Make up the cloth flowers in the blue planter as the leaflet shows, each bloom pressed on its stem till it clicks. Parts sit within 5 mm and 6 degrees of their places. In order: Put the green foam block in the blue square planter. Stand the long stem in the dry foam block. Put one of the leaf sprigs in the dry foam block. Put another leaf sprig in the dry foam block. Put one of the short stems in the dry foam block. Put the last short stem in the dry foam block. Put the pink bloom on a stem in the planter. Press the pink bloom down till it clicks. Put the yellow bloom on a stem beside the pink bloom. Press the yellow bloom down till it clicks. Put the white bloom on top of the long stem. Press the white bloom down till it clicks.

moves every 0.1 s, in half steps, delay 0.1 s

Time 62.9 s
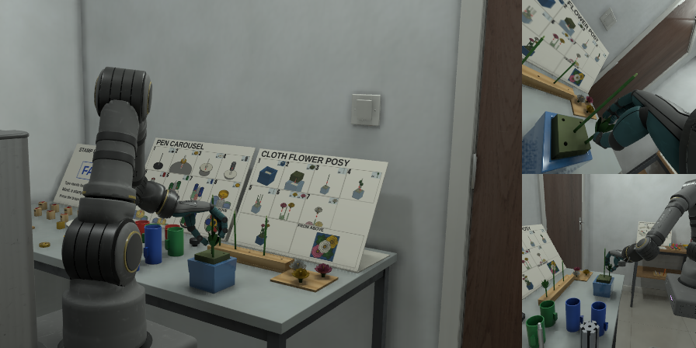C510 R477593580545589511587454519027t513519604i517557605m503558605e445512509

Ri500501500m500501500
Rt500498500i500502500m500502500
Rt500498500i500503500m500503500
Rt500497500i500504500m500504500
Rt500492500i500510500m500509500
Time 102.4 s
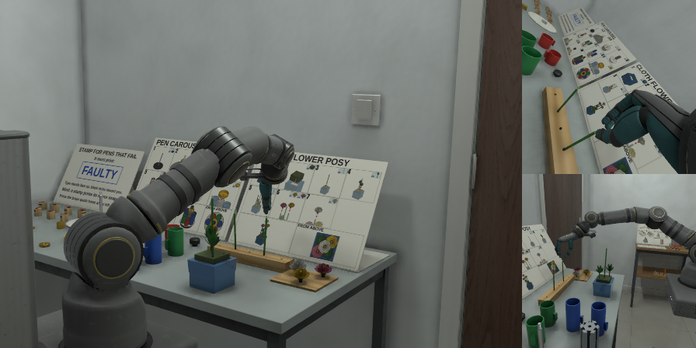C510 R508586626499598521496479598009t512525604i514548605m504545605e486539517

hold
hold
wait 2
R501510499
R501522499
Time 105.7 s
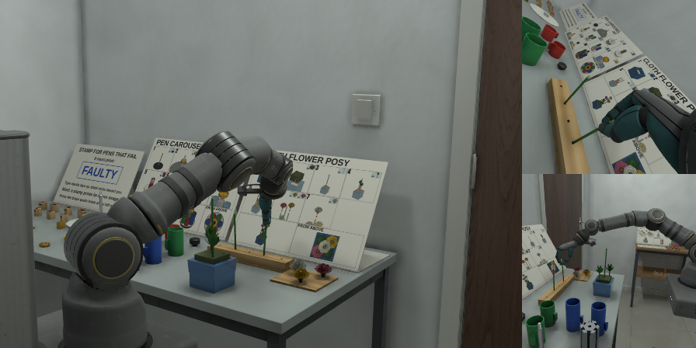C510 R507594625499598521496479598000t514535603i514548605m504545606e487541517

R501442499
R499424493500498500500
R492406485500494500500
R480394467500488500500
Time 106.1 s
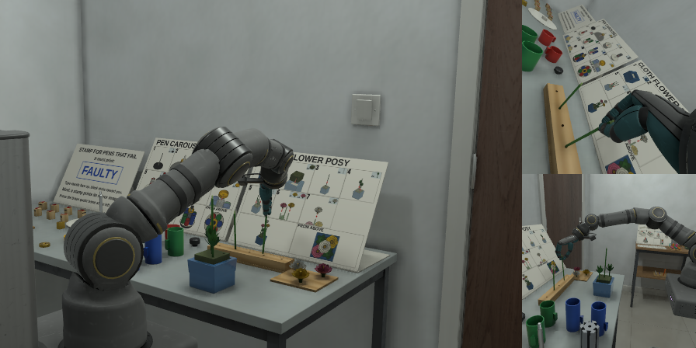C510 R507586625499598521495479598000t514535603i514548605m504545606e485537516

R467390446499482499500
R453402421497476500500
R441420402497474500500
R432442389497472500500
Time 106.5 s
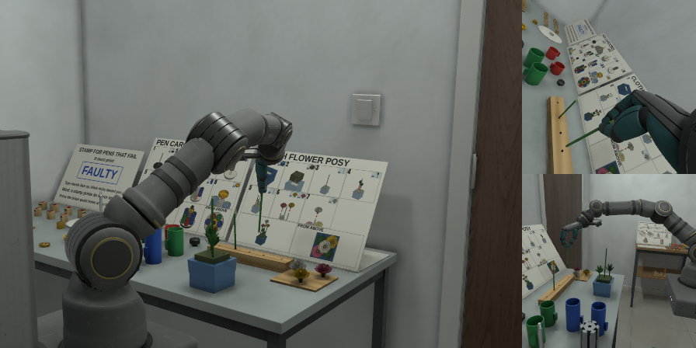C510 R502570617498598521487479597000t514535603i514548605m504545606e483528507

R428460382497472500500e483440389
R424482378497472500500
R425500379496472501500
R434528392496476501500
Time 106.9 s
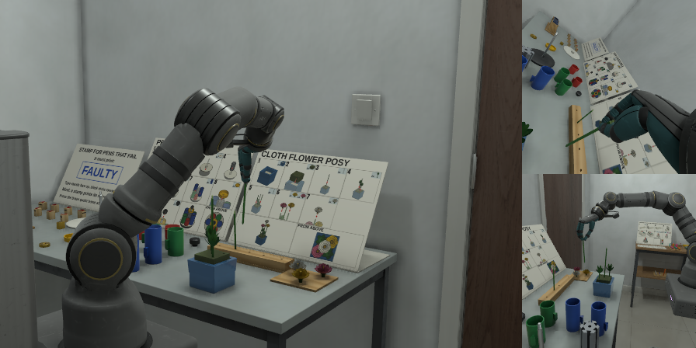C510 R492564600495598520473480594000t514535603i514548605m504545606e480519490

R446548414497478503500
R464558443
R480554467499490501500
R492538485
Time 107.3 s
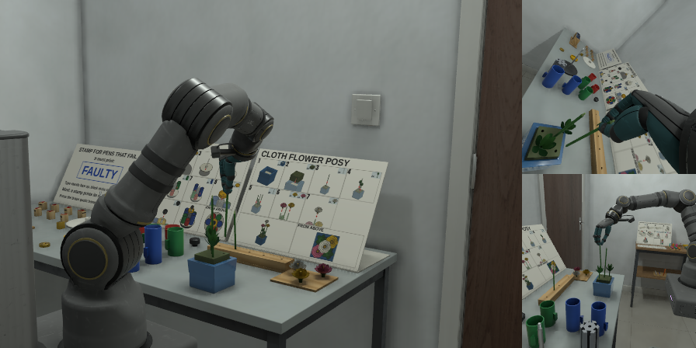C510 R484570587493598518464481591000t514535603i514548605m504545606e479518481

hold
hold
hold
hold
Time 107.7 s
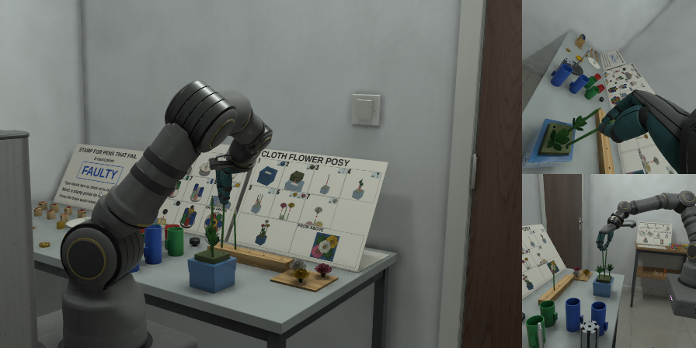C510 R483574586493598517462481591000t514535603i514548605m504545606e480519480

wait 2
R500500500504500499500
R499500499509500495500
R499502499513500494500
R500502497515500492500
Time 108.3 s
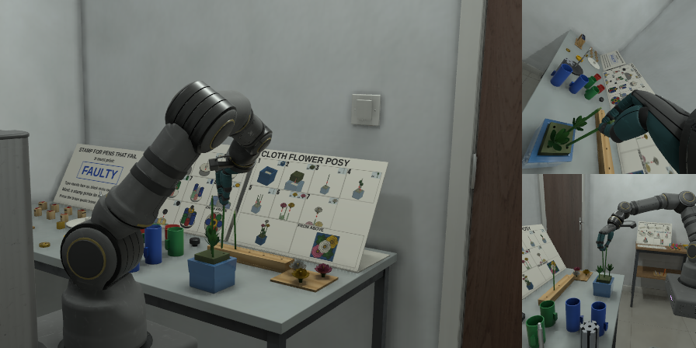C510 R483574586494598519462480590000t514535603i514548605m504545606e480519479

R501508499
R501512499
R500516500
R500518500
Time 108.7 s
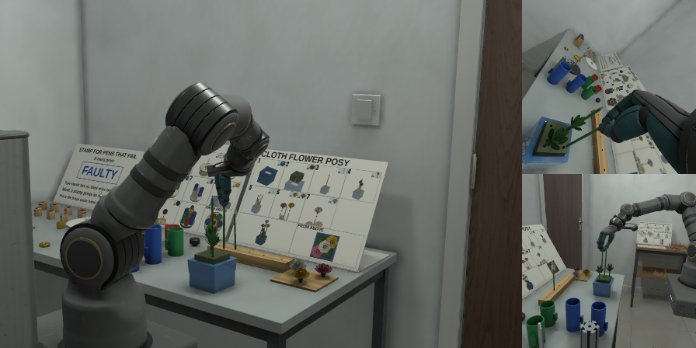C510 R483575586497597525461476589000t514535603i514548605m504545606e481520477

R500518500
R500516500
hold
hold
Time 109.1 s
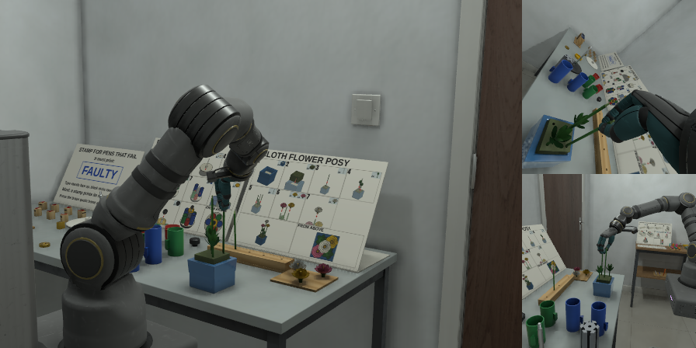C510 R483578586497597525461476589000t514535603i514548605m504545606e482520477

hold
hold
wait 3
R501516501
R501532501
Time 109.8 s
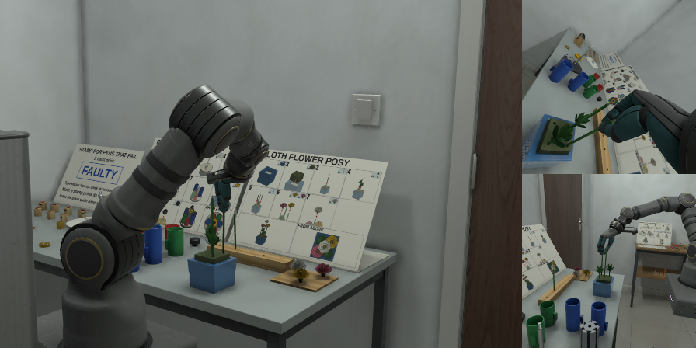C510 R483578586497597525461476589000t514535602i514548605m504545606e482520477

R500544500
R501546499
R501534499
hold
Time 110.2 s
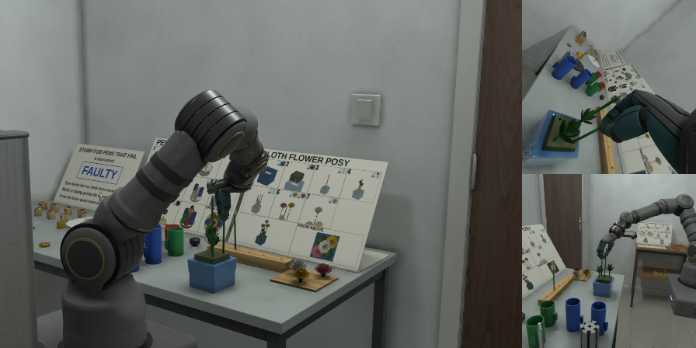C510 R483585586497597525461476589000t514535602i514548605m504545606e485523478

hold
hold
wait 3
R500496500
R501494501
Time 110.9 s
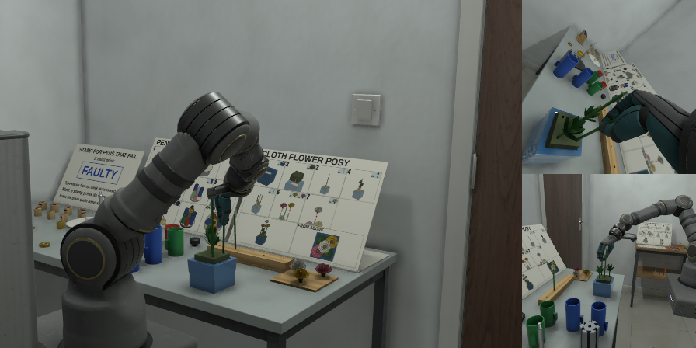C510 R483586586497597525461476589000t514535602i514548605m504545606e485523478

R504494502500500503500
R508496503500500506500
hold
R506500503498500504500
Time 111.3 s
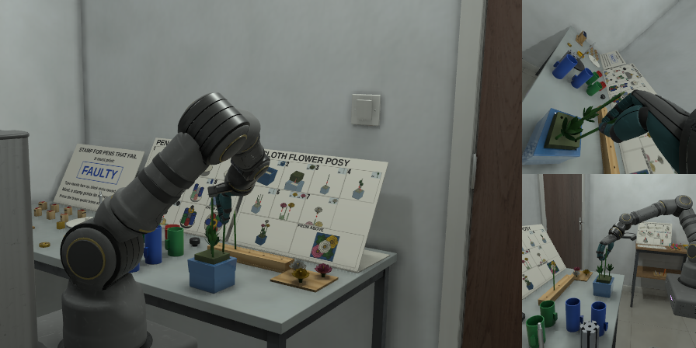C510 R484585586495597525462475589000t514535602i514548605m504545606e486523478

hold
hold
R500498500
hold
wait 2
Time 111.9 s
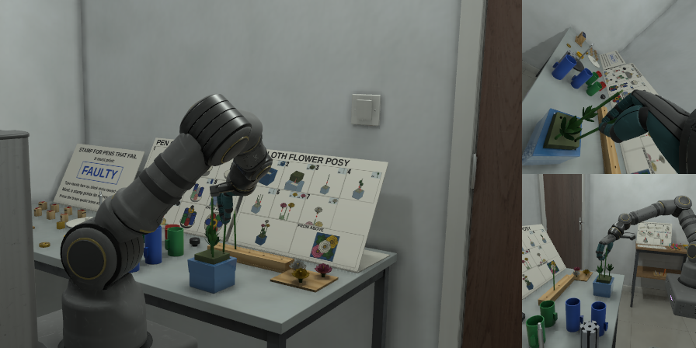C510 R484585586494597524462476589000t514535602i514548605m504545606e486523479

R501500499
R504500499
hold
R503502500
R500504500
R500506500
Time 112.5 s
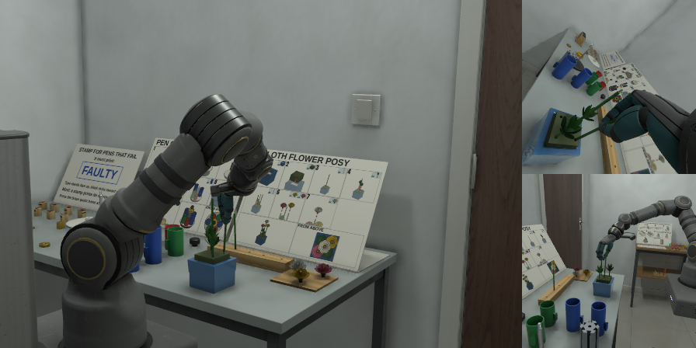C510 R484585586494597524462476589000t514535602i514548605m504545606e486524479

R500508500
R500510500
hold
hold
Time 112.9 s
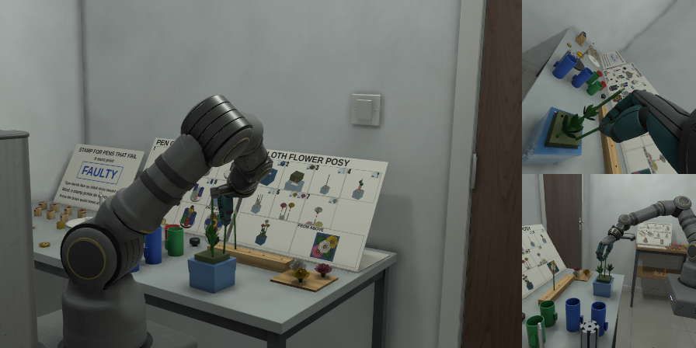C510 R484586586494597524462476589000t514535602i514548605m504545606e487524479

hold
hold
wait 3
R501504501
R501510501497500500500
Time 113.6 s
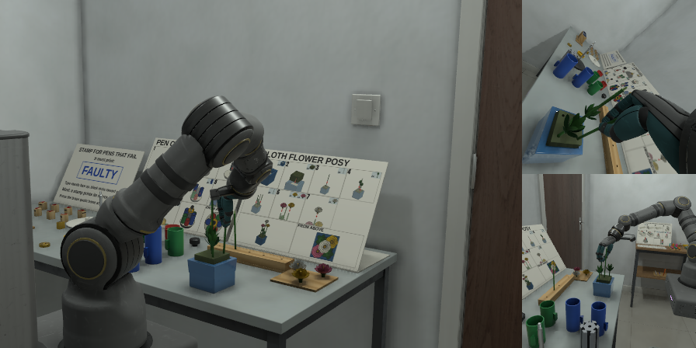C510 R484587586494597524462476589000t514535602i514548605m504545606e487524479

R499516501
R499520501497500503500
R497524500498500504500
R497526500498500507500
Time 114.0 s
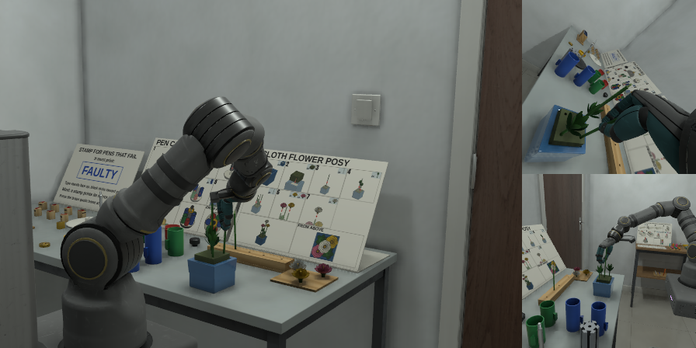C510 R483590586493597523462476590000t514535602i514548605m504545606e488525480

R499526499
R499522499
R500518500
R500512500
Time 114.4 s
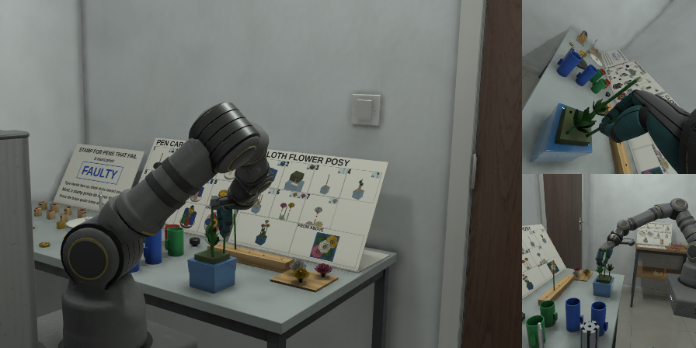C510 R483593586491597522463476590000t514535602i514548605m504545606e489527480

R500508500
hold
hold
hold
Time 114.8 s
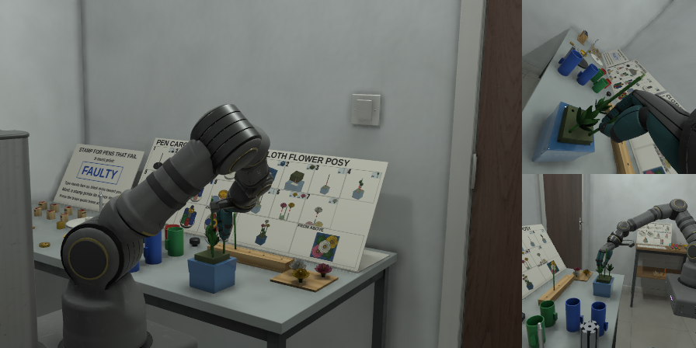C510 R483594586491597522463476590000t514535602i514548605m504545606e490527481

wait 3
Rt500498500m500502500
Rt501498500m499502500
hold
Rt500498500m500500499
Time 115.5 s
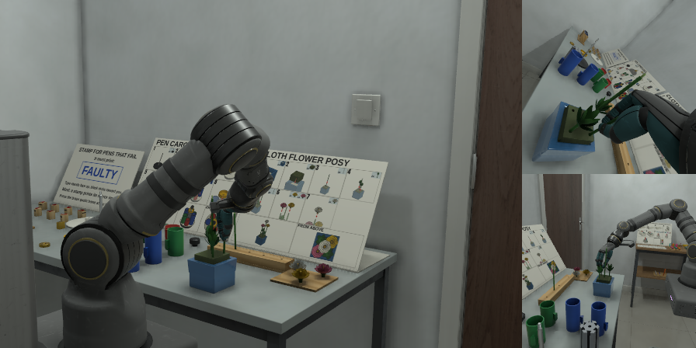C510 R483594586491597522463476590002t514534602i514548605m503547606e490527481

Rt499496501m500499499
Rt499495501
Rt499495501m500499500
Rt499495501
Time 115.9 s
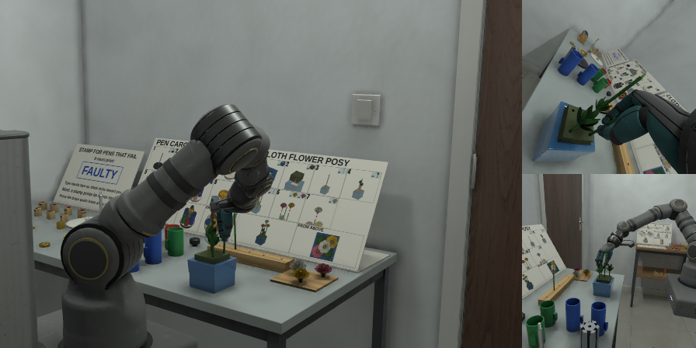C510 R483594586491597522463476590006t514529603i514548605m503546605e490527481

Rt499495501
hold
Rt499497500
Rt499498500
hold
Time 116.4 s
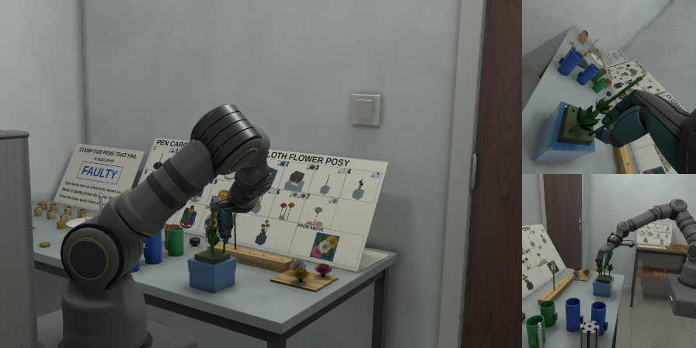C510 R483594586491597522463476590011t512523604i514548605m503546605e490527481

hold
R501484501
R501466504
R503434506
R501410504
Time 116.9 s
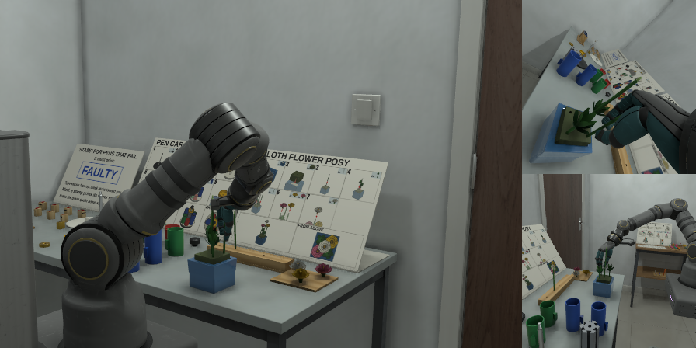C510 R483589586491597522463476590011t512523604i514548605m503546605e488526480

R502390509500504500500
R503386519500506500500
R502404544501510499500
R504432572500514497500
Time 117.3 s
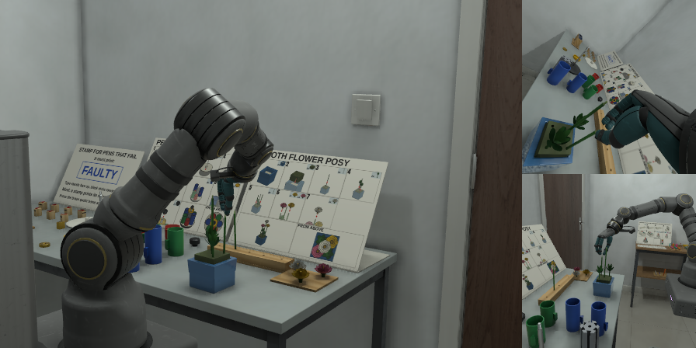C510 R484574589492597522465476591011t512523604i514548605m503546605e482520481

R504470602502518496500
R506500622502524496500
R505522633503526494500
R506536638502528493500
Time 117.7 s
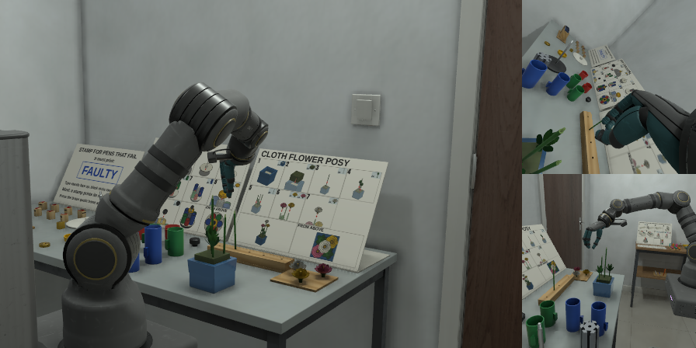C510 R484571605496597523474477594011t512523604i514548605m503546605e480520495

R506542640503528492500
R506546638503528492500
R505552630503526492500
R505556615502524493500
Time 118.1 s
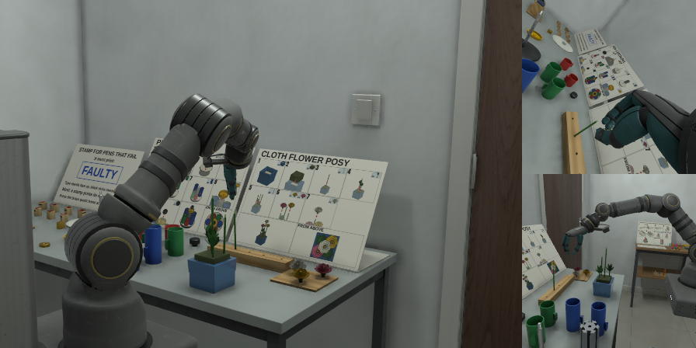C510 R486578626502597524487477596011t512523604i514548605m503546605e476527514

R503554587503518494500
R502548555
R502534528502506496500
hold
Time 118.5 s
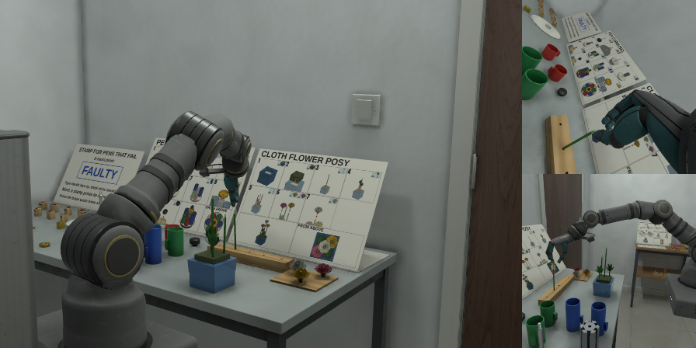C510 R486585637506597524494476597011t512523604i514548605m503546605e473534524

hold
hold
hold
hold
R501500499
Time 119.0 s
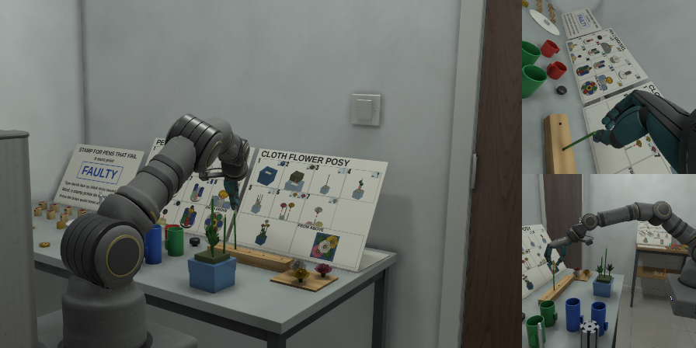C510 R486586638507597524494476597011t512523604i514548605m503546605e473534525

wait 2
R501510499
R503522500
R503536500
R504542499
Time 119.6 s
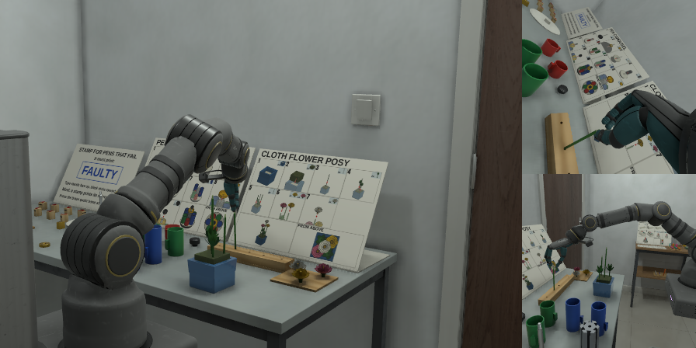C510 R486589638507597524494476597011t512523604i514548605m503546605e473535526

R503540497
R503532497
R501522499
R501512499
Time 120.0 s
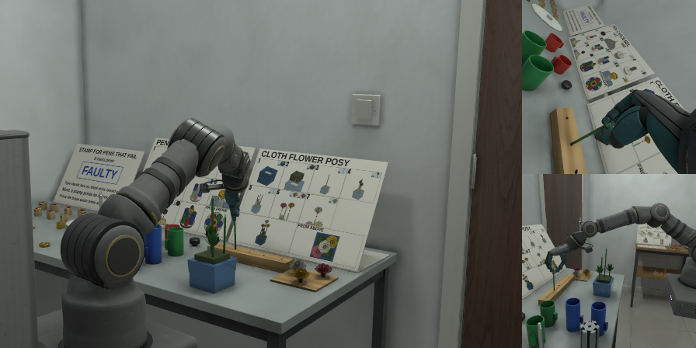C510 R487594638507597524494476597011t512523604i514548605m503546605e474536526

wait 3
Rt500501501
Rt500503500
Rt500504500
Rt500505499
Rt501505499
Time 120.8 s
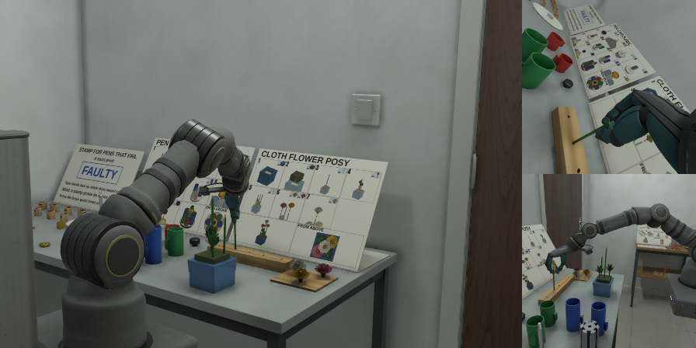C510 R487595638507597524494476597007t512528604i514548605m503546605e474537526

Rt501505499
hold
Rt500504499
Rt500503499
Rt501503499
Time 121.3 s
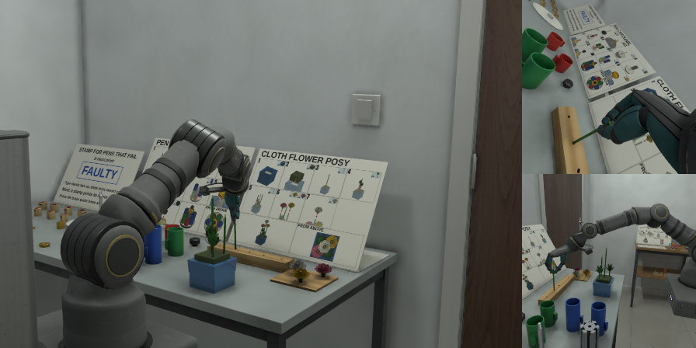C510 R487595638507597524494476597002t513533603i514548605m503546605e474537526

Rt501503500
hold
hold
Rt500503499
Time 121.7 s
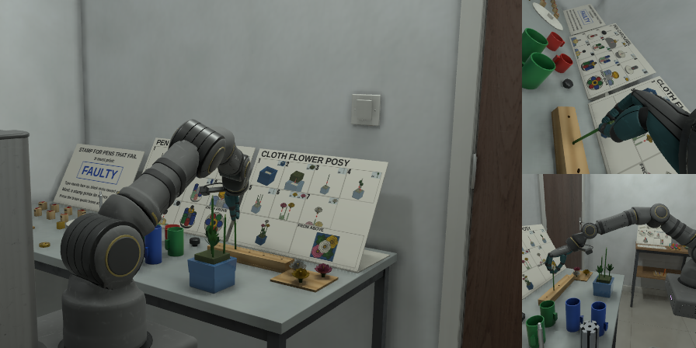C510 R487595638507597524494476597000t514535603i514548605m503546605e474537526

Rt500503499m501499500
hold
Rm501498500
hold
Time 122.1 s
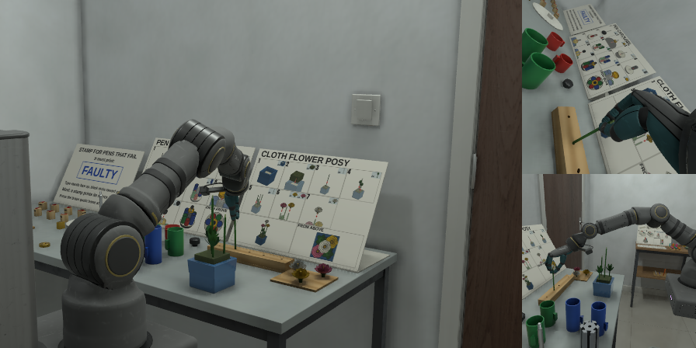C510 R487595638507597524494476597000t514536603i514548605m504546606e474537526

Rm500498499
R501498499
R500486497
R500470497
R499452499
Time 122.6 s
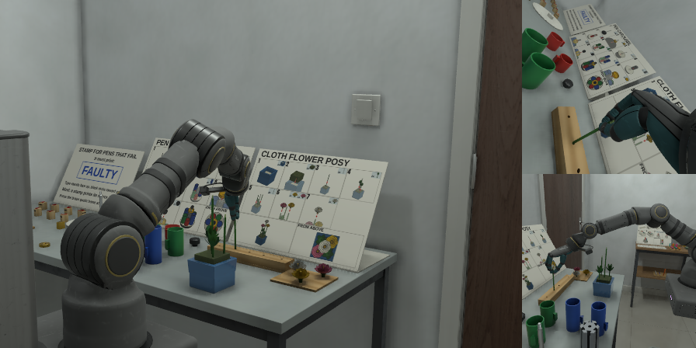C510 R487594637507597524494476597000t514535603i514548605m504546606e474536526

R500440497
R496418490501498501500
R494398478501496501500
R489382458501492501500
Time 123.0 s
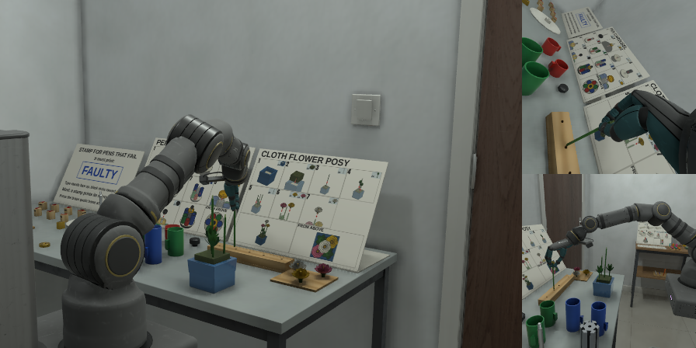C510 R486585637507597524494476597000t514535603i514548605m504546606e473532524

R483376437499488501500
R476382417499486501500
R471386402499484501500
R468394391499484501500
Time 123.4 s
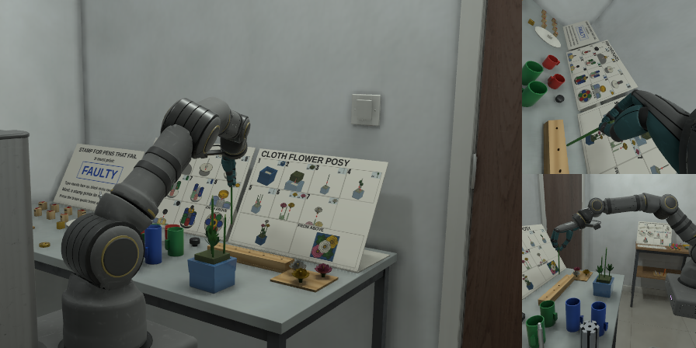C510 R484567628505597525489476596000t514536603i514548605m504546606e471522513

R466398385499482501500
R466400385499482501500
R466402385497482503500
R466404388497482503500e435456416
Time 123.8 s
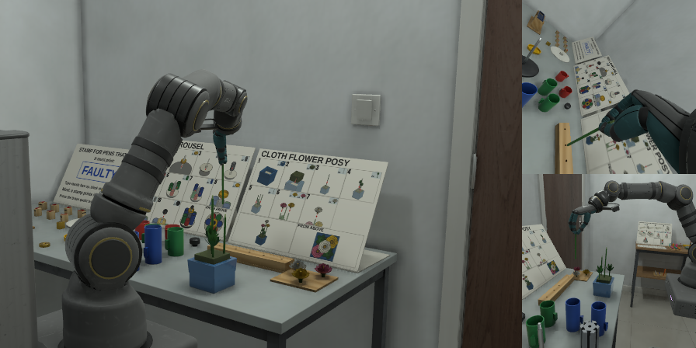C510 R479551611503597526481475595000t514536603i514548605m504546606e466513497

R466410388497482503500e413460428
R467438398497484503500e372466457
R469478409496486501500e330480501
R474532429497486503500e336496525
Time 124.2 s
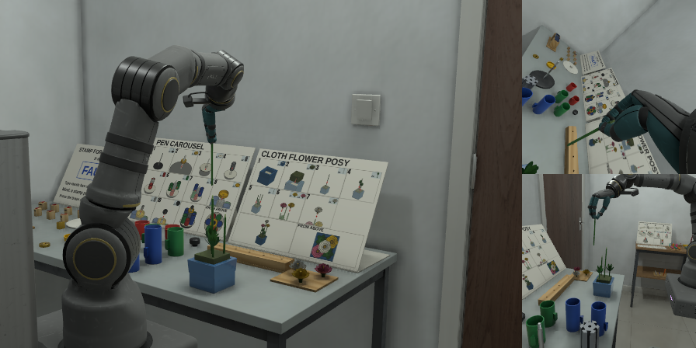C510 R473538594500597525473476593000t514536603i514548605m504546606e448507488

R483578445500488503500
R491612460500486503500
R497632470501488501500
R500638479499488501500
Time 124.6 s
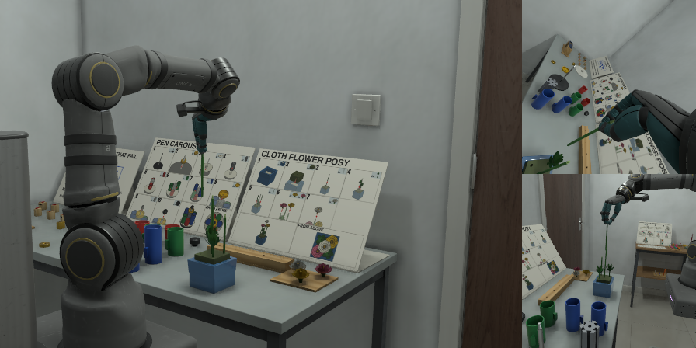C510 R470549586497597524466477591000t514536603i514548605m504546606e434507491

R499636487499492501500
R499612493
R499586496
R500552497
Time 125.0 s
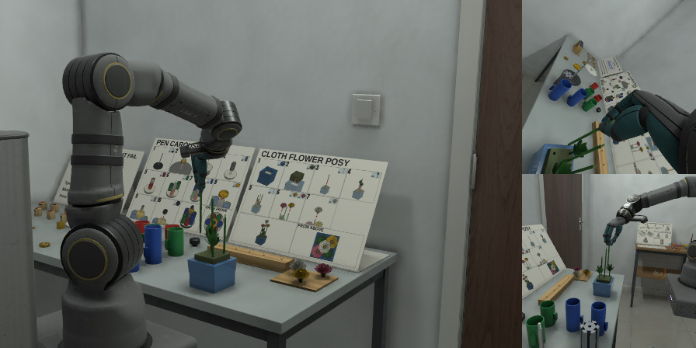C510 R470569584495597523463477590000t514536603i514548605m504546606e443507489

hold
hold
hold
hold
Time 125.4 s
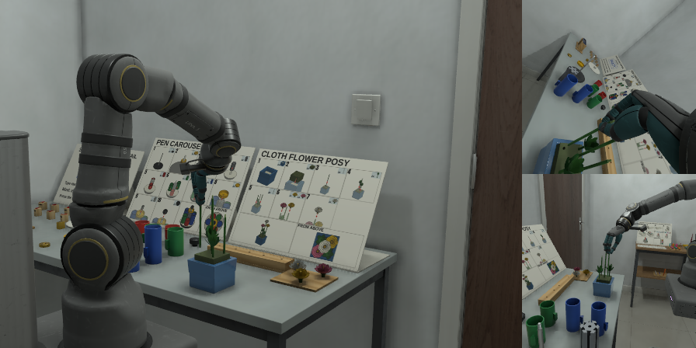C510 R470574584495597523463477590000t514536603i514548605m504546606e445507489

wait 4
R503500500
hold
hold
hold
R500500500499500499500
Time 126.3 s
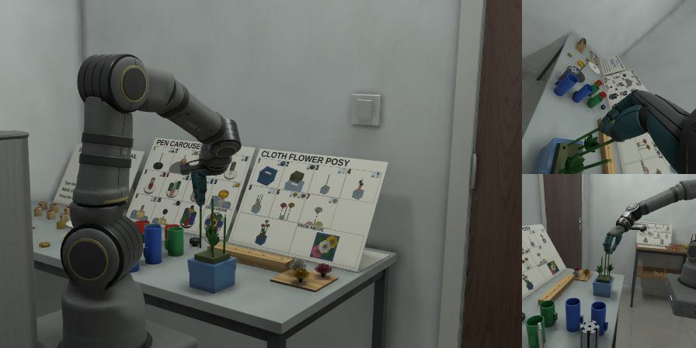C510 R470574584496597523463477590000t514536603i514548605m504546606e446507488

R500502500497500497500
R500508500
R501512501
R501516501
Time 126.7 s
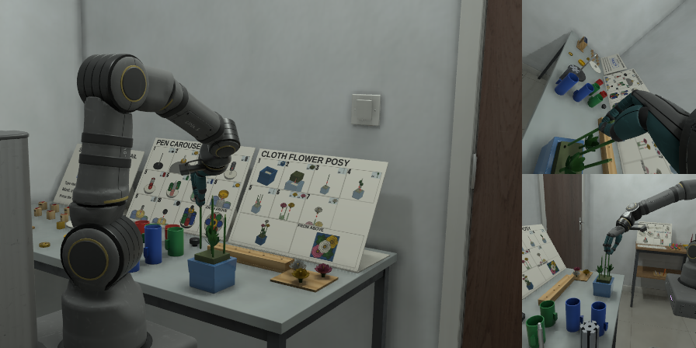C510 R470575584497597522462478590000t514536603i514548605m504546606e446507488

R501516501
R500518500
R501516499
hold
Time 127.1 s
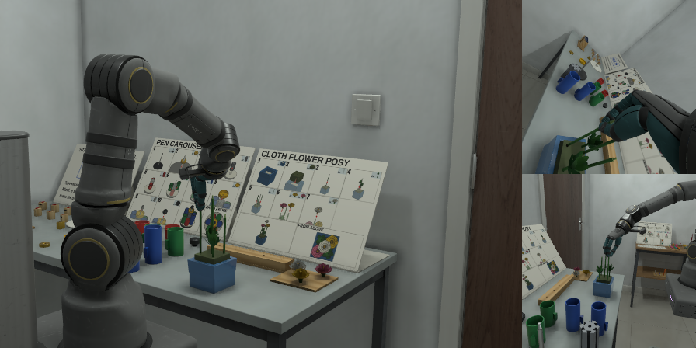C510 R470577584497597522462478590000t514536603i514548605m504546606e449507488

hold
hold
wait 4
R501516501e527502494
R501530501
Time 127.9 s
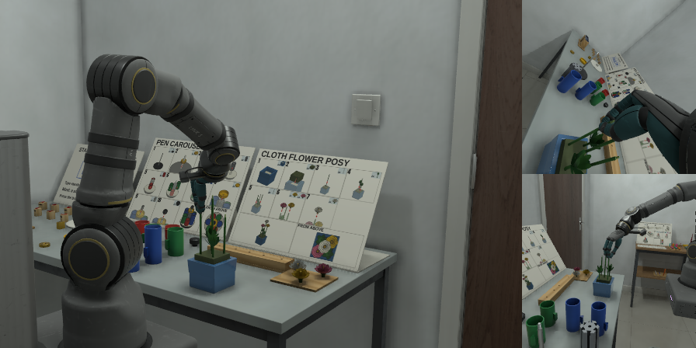C510 R470578584497597522462478590000t514536603i514548605m504546606e450507488

R503542500
R501544499
R500534500
hold
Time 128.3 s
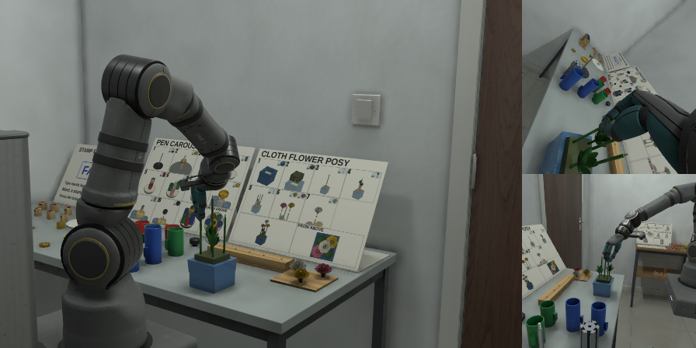C510 R470584584497597522462478590000t514536603i514548605m504546606e457508487

hold
hold
R501500499
hold
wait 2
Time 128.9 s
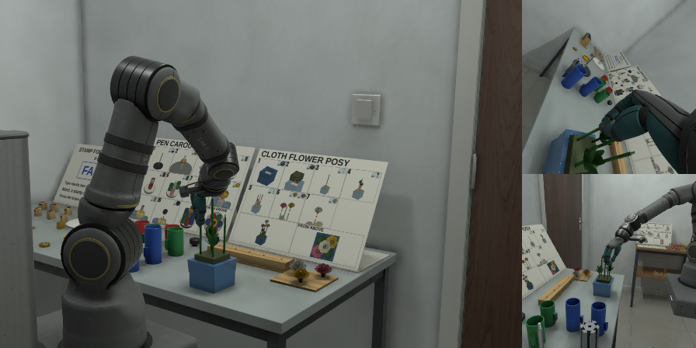C510 R470586584497597522462478590000t514536603i514548605m504546606e458508487

Rt500501500i500502501m499500500
Rt499491502i500512502m499507501
Rt499474504i500526502m500519503
Rt499462502i503532499m499530502
Rt500464498i503528496m500535498
